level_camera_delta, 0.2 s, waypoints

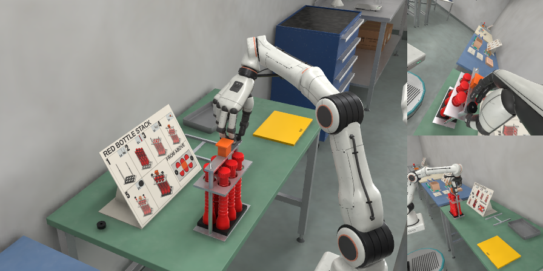R 108 757 1341, -1 100 0, -64 0 -77, 41, tips 22 35 177, 34 98 178, 8 98 178, -14 57 93, -31 56 85. Base. Camera 1052, 0 49 87, 100 0 0

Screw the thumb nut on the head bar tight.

R500501500499500499500t500500499r500500500l500500500 B500500500
